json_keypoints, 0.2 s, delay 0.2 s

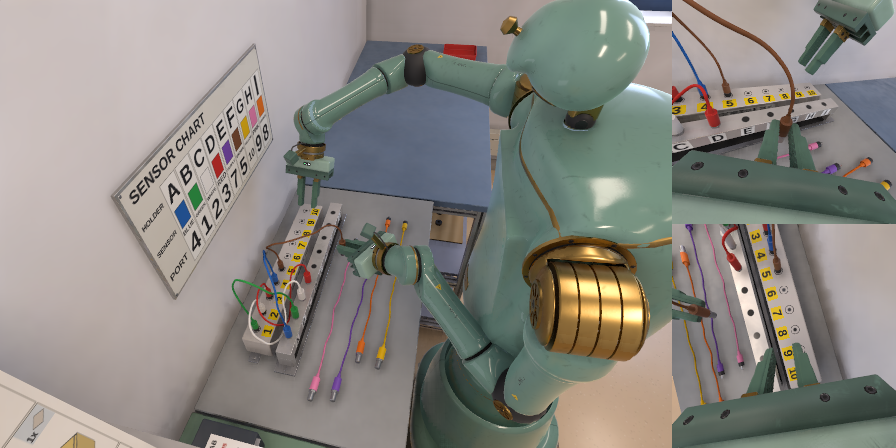R 552 -158 143, 5 38 -92, 100 -6 3, 24. L 429 -52 115, 78 -45 -43, -50 -87 0, 14. Base. Camera 269 549 836, 20 -67 -72, -97 -24 -5
{"right": {"points": [546.2, -203.6, 253.9, 529.7, -156.5, 142.5, 574.0, -159.1, 143.7]}, "left": {"points": [334.6, 1.9, 165.9, 420.1, -66.9, 114.5, 437.2, -37.1, 114.6]}, "base": [0.0, 0.0, 0.000]}

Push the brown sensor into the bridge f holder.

{"right": {"points": [515.6, -224.6, 264.5, 497.1, -209.9, 145.0, 538.5, -211.6, 145.6]}, "left": {"points": [344.6, -4.0, 165.8, 434.6, -65.3, 114.4, 444.4, -47.5, 114.4]}}
